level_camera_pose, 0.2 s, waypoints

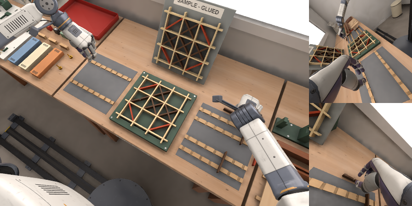R 300 701 304, 4 100 6, 61 -8 79, 5, tips 15 33 125, 16 61 126, 6 43 74, -10 40 66, -22 39 59. L -316 602 529, 0 100 0, -86 0 50, 17, tips 15 -31 124, 24 -62 125, 6 -62 125, -10 -40 66, -21 -39 59. Camera 740, -5 89 45, 100 5 0
R575675326504600506561492579005t500500500i500500500m500500500r500500500l500500500 L421650382500600500414500550017t500500500i500500500m500500500r500500500l500500500

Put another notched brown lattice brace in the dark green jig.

R576676325503600506564493577005 L421650382500600500414500550016
